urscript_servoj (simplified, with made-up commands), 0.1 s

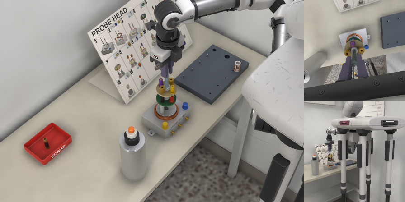R joints 61 111 -74 125 -64 90 60, 601 42 236, 0 0 -100, 11 -99 0, 13. Torso joints 687. Base. Camera -97 766 1258, 48 -45 -76, -70 -72 -1
servoj([1.0717, 1.9328, -1.2977, 2.1858, -1.1237, 1.5690, 1.0554])
rq_move(225)
set_torso([0.687])
set_base([0.000, 0.000, 0.0000])

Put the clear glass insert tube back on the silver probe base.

servoj([1.0672, 1.9334, -1.3050, 2.1848, -1.1260, 1.5700, 1.0568])
rq_move(233)
